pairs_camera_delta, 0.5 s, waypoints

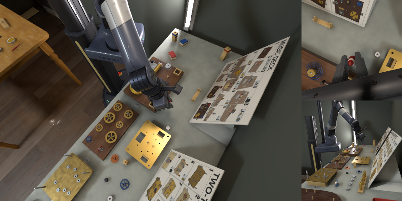R 82 12 643, 48 35 80, 8 90 -44, 17. Base. Camera 720, -8 -42 -90

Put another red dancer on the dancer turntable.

position x=-100 y=-93 z=+52 rotation rx=+0.3 ry=-0.3 rz=+0.0 grip=-7 | base forward=+0 left=+0 turn_left=+0.0
